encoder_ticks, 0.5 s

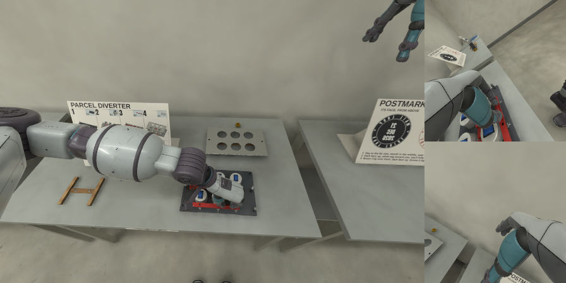R joints -1 121 18 103 -77 50 -152, 669 -466 491, 0 0 -100, 100 0 0, 119, tips 21 -14 152, 30 130 154, 6 130 155. L joints 86 42 -106 134 56 -42 8, 349 -44 60, 0 -1 -100, 1 100 -1, 5, tips 22 -41 153, 24 -76 155, 9 -56 79. Torso joints 538. Base. Head 3 50. Camera 145 3 661, 64 3 -77, 4 -100 0
2035,3426,2256,3223,1172,2617,314,119,21,-14,152,30,130,154,6,130,155,3026,2527,845,3568,2686,1565,2139,5,22,-41,153,24,-76,155,9,-56,79,538,0,0,2048,2077,2617

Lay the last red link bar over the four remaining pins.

2033,3427,2256,3223,1172,2616,314,119,21,-14,152,30,130,154,6,130,155,3018,2525,837,3559,2676,1573,2138,0,23,-53,150,26,-64,152,9,-56,79,538,0,0,2048,2077,2617
